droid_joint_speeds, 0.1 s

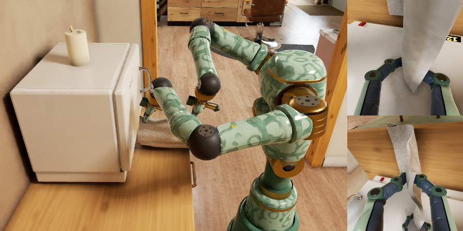R joints 121 15 -111 121 96 -90 13, 317 -42 1048, 24 -37 -90, 10 93 -36, 0, tips 0 0 96, 0 5 96. L joints 86 21 -78 91 70 -70 -25, 478 -45 1041, 36 -37 -85, 14 93 -34, 0, tips 0 3 93, 0 -4 96. Torso joints 418. Camera 379 851 1603, 0 -85 -52, -100 0 0

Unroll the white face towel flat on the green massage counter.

[-0.36, -0.62, -0.07, -0.51, -0.15, 0.08, 0.19, 1.00, 0.000, 0.000, 0.000, 0.000, 0.000, 0.000, -0.28, 0.46, -0.02, 0.19, -0.03, 0.21, -0.27, 1.00, 0.000, 0.000, 0.000, 0.000, 0.000, 0.000, 0.001]
